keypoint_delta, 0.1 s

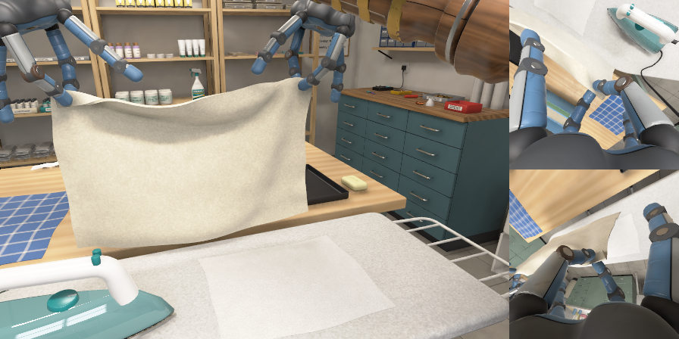R 94 79 713, -33 94 -11, 57 11 -81, 1, tips 0 -10 177, 115 0 177, -4 10 175, -115 0 177. L -314 78 577, 26 96 9, 2 9 -100, 1, tips 0 10 175, 123 0 175, -4 -11 175, -116 0 177. Camera 424, -1 35 94, 100 2 0

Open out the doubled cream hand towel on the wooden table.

R494505507511505498506503505t500506497i499500500m504494497r500500500 L500506509494502502494503493t500485490i507500496m504523484r500500500
